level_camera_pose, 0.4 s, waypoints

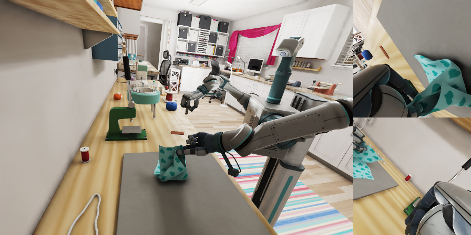R 86 286 790, -24 95 -17, -80 -30 -53, 0, tips 21 44 80, 18 49 119, 6 36 87, -8 31 78, -20 32 71. L 50 322 476, -95 31 0, -15 -44 -89, 0, tips 17 -42 123, 24 -60 122, 6 -55 125, -8 -29 64, -17 -31 56. Camera 431, 4 37 93, 99 -11 0
R521572448476595483420470447000t500500500i500500500m500500500r500500500l500500500 L513581369405531500485456411000t500500500i500500500m500500500r500500500l500500500

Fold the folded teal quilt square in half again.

R521571447t501501500i500499500r500500501l501501500 L513579365406534499489469406000t500479490i499506498m499514493r500500499l501500501
